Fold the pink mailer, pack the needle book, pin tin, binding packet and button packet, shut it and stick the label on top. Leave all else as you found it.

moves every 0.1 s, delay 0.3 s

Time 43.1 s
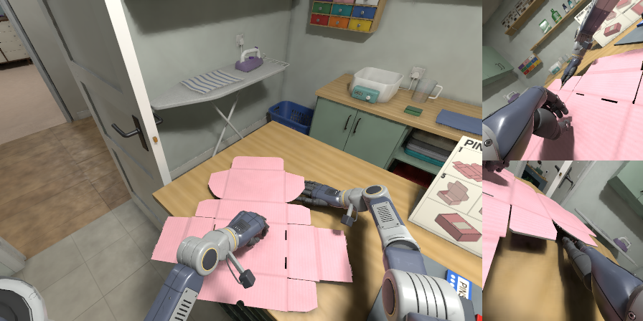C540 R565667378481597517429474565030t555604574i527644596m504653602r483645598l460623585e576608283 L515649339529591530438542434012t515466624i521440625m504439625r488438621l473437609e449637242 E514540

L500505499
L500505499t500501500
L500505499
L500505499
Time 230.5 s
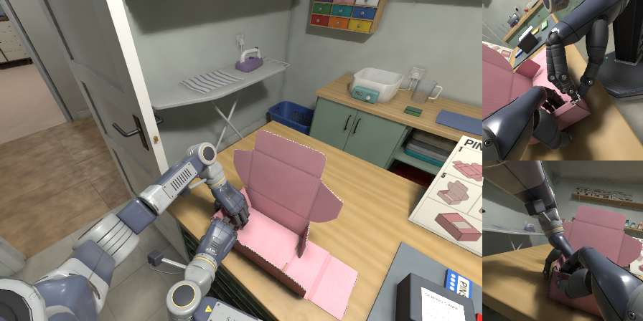C540 R483643343495570571554442561000t517541623i520553624m504553623r488550621l472553609e544630261 L490655357493600505418491556055t515487624i521417625m504417625r488419622l472418610e433607310 E514540

R502501501501501499500t498519492i499478488m501497499r500499499l501500500
Rt499508497i500490496m500499499 Lm500501501
Rt500499500i500501500m500501500r500501500l500501500 L500509499
Rt500498500i500502500m499502500r500502500l500502500
Rt499497500i499503500m500503500r500503500l500502500 Li500492500
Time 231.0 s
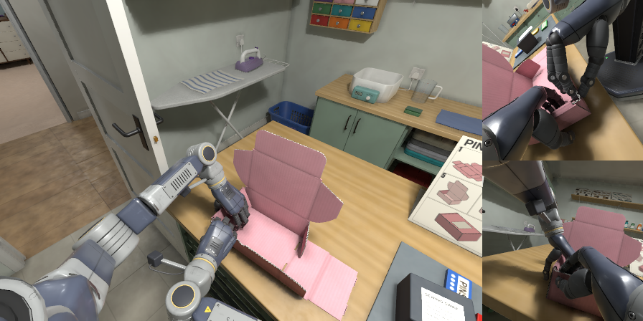C540 R483643343495569572553441561000t517540623i521553624m504553623r487550621l473554609e543630261 L491655357493600505418491556055t515487624i521418625m504417625r487419622l472418610e433607311 E514540

Rt499497500i500504500m500504500r500504500l500504500 Li500492500
R502500501 Li500492501
Rt500498500i500505501
Rt500499500 Lm500501501r500501499
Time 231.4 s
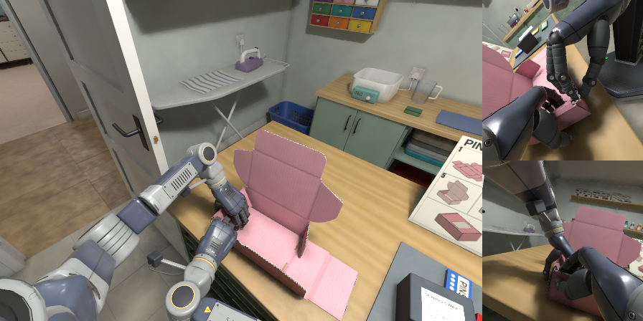C540 R483643343495569572553441560004t517537623i520555624m504556623r487553621l473556609e543629261 L491655357493600505418491556054t515487624i521418625m504417625r487419622l472418610e433607311 E514540

R506499498i500506501 Lm500501501
R512499494 Li500492500
R518499489i500506502 Lr501502500
R521500486i500502501r500501500l500501500
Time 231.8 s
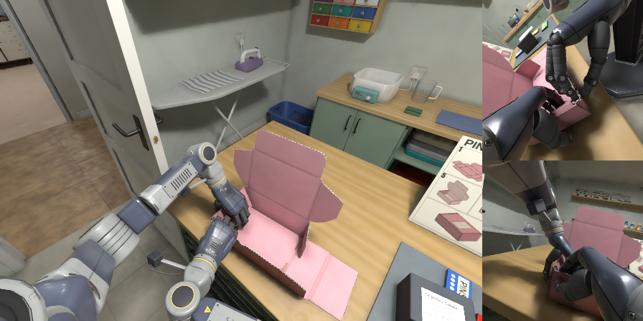C540 R484643343496569572553441560007t517535623i520556623m504558623r488555621l473558609e544630260 L491655357493600505418492556054t515487624i521418626m504418625r487419621l472418610e434607311 E514540

R521501486i500499500 Li500492500m500501501
R518502488t498497501i501498500m500502502r500498500l500497500 Lr500502500
R511502493i501496500m500499502r500496500l500494500 Lm500501501
R504502498
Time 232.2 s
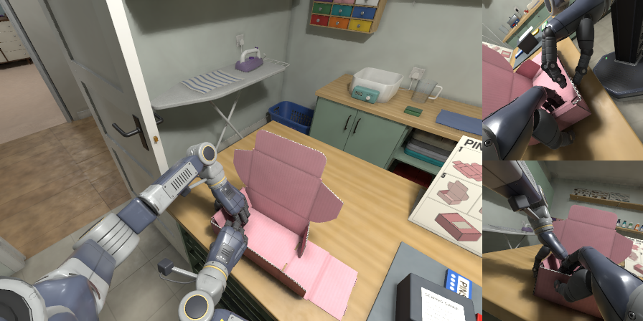C540 R492643337496569572553441560011t517534623i520561625m504558623r488556621l473559609e551634252 L491655357493600505418492557054t515487624i521418626m504418625r488419621l472418610e433607311 E514540

Ri500496500m500496500r500497500
Ri500496500m500495500
Ri500496500
Ri500496500m500496500
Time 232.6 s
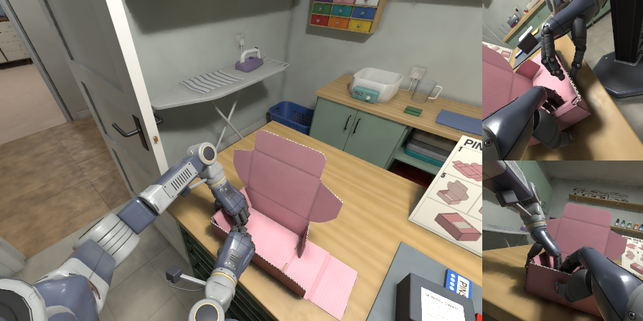C540 R494644336496569572553441560011t515531624i521557625m504557625r487552621l473553609e553635249 L491655357493600505418492557053t515487624i521419626m504418625r488419621l472418610e433607311 E514540

Rt500502500i500498500m501500500
Rt501510498i499497499m500498499
R501500500t500506500i500498500m500498500 Lm500501500
R502500501t501510497i499496498m500498499r500496500l500496500
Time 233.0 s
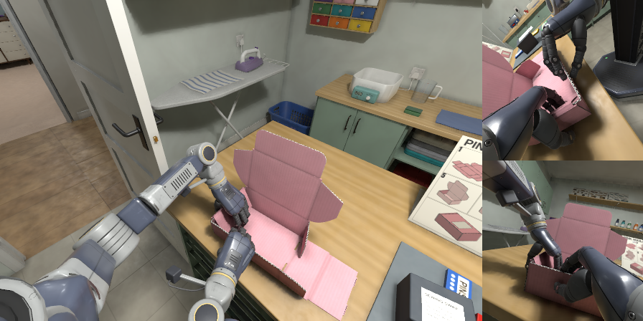C540 R494644336496569572553441560004t515533624i521552625m504552625r487551621l473553609e553635249 L491655357493600505418492557053t515487624i521419626m504418625r488419621l472418610e433607311 E514540

R503500503t502522492i499488495m501495498
R504500504t504534484i498482491m501493496
R504500504t504535483l501497499 Lr499501501
R505500505i498483492m500495497l502497499
R505499506
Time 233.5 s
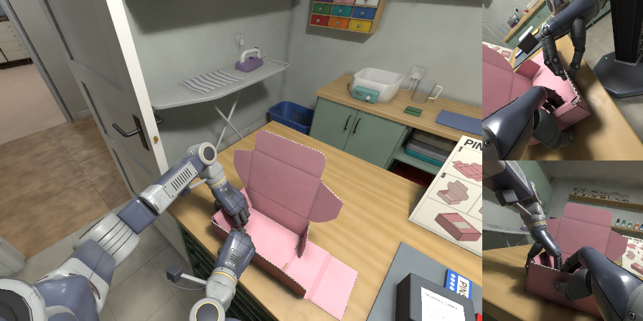C540 R495644336495570572553441561000t516534624i521550624m505548623r487548621l472551610e553635249 L491655357493600505418492556053t515487624i521418625m504418625r488419621l472418610e433607311 E514540

hold
hold
R503500501t502530486i498485493m500496498 Lr501501499
R502501498501502500500t500513496i499494498m500498500l500499500
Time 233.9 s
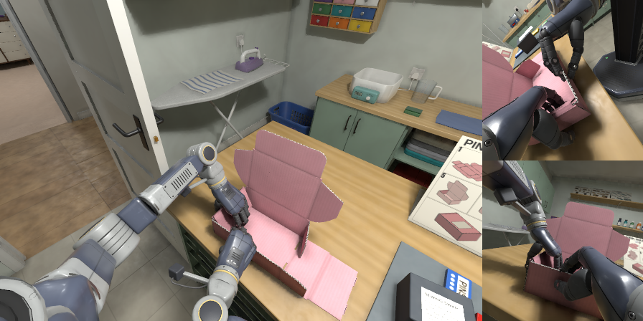C540 R495644337494570571553442562000t516535624i522550625m504547623r487547621l473550609e553635249 L491655358493600505418491556053t515487624i521418625m504418625r487419622l472418610e434607311 E514540

R503501496498502501500t500499500i501500500m500501500l500501500 Li501492500
R506501495494501502500t500498500i503502500m500502499r500502500l500502500
R507501496489501503500t499497500i501503500m500503499r500504500l501502500 Li501492500
R507501497486500504500t499496500i501504500m500504500r500505500l500505500 L499509498
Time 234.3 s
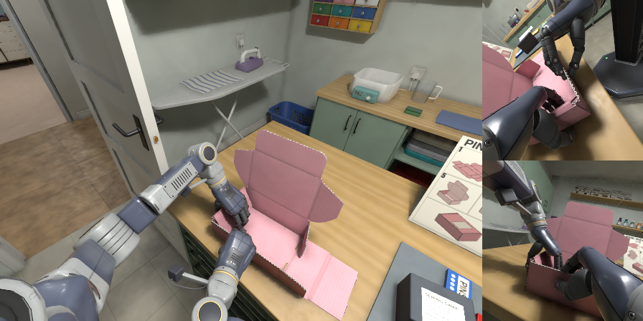C540 R495644336494572569554444563000t517534624i521550625m504548624r487547621l473549609e553635248 L491655357493600505418492556054t515487624i521418625m504418625r487419622l472418610e434607311 E514540

R506500498484500505500t499492500i500512500m500512501r500512500l498515500
R507500499484500505500t499495500m500513502l499514500 Lr500502500
R506499499484499505500t499499500i499509501r500508500l500508500
R506500499483499505500t499502500m500505501r500507501l500505500
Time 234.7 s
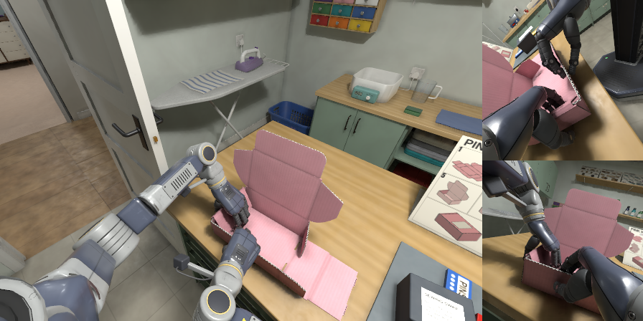C540 R498645334490584553557461572011t516529624i522556625m504554623r487553621l473556609e553635249 L490655357493600505418491556053t515487624i521418625m504418625r488419622l472418610e433607310 E514540

R506500499484499505500
R506500499486499504500
R505500499488499503500
R504500499491500503500
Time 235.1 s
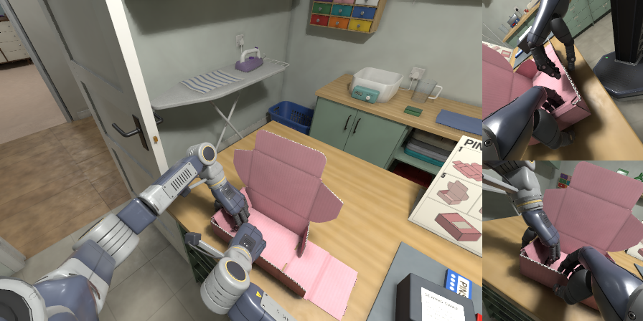C540 R500645333481594529558487581021t515528624i521565626m504564625r487564622l472567609e552634253 L491655357493600505418491556053t515487624i521418625m504418625r488419622l472418610e433607310 E514540

hold
hold
Lr500501499
Rt500505500i500494499m500496500r500494500l500494500 Li501492501
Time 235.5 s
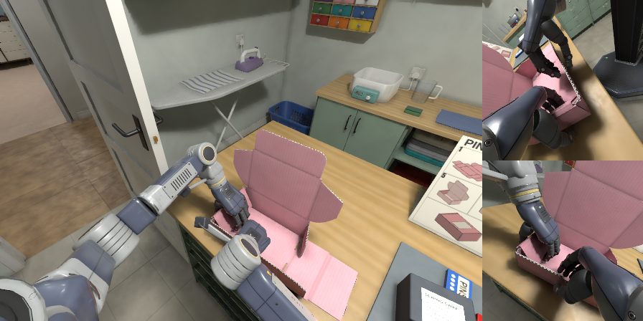C540 R501645332478596518558498582021t515528624i521565626m504564625r487565622l472567609e551633255 L491655357493600505418491556053t515487624i521418625m504418625r488419622l472418610e433607310 E514540

hold
Rt500505500i500494500m500496500r500494500l500494500 Lm499500501r500501500
Rt500504500i500496500m500496500r500494499l500494500
Rt500504500i500496500m500496500r500494500l500494500
Rt500499500i500495500m500496500r500494500l500494500
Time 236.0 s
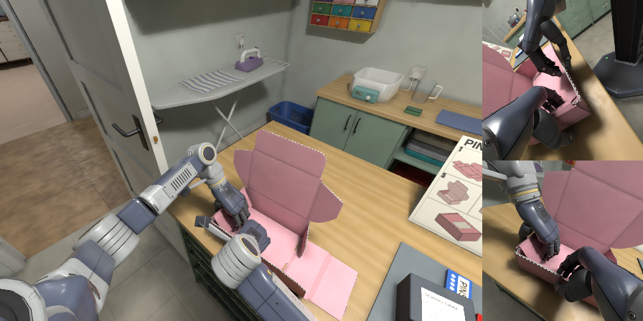C540 R501645332478596519558497582012t515533624i521559625m504561625r487559622l472562610e551633256 L491655357493600505418491556053t515487624i521418626m504419625r487419621l472418610e433607310 E514540

Ri500496500m500496500r500495500l500495500 Lr500502500
Ri500495500m500496500 Li502491500
Rm500496500
Rt500501500i500498500m500498500 Lm500499500
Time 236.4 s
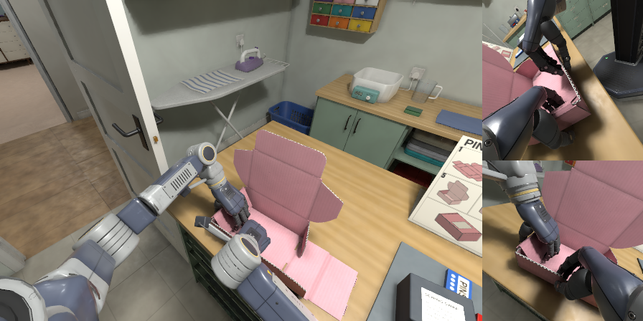C540 R501645332478596519558497582007t515533624i521554625m504556625r487552622l472555610e551633256 L491655357493600505418492556053t515487624i521418626m504419626r487419621l472418610e433607310 E514540

Rt501511497i499496498m500499499
Rt500504500i500499500m500498500
Rt500506499i500498500m500499500r500497500l500496500
Rt502517494i499490496m500496498r500496500 Li502492500r501502501
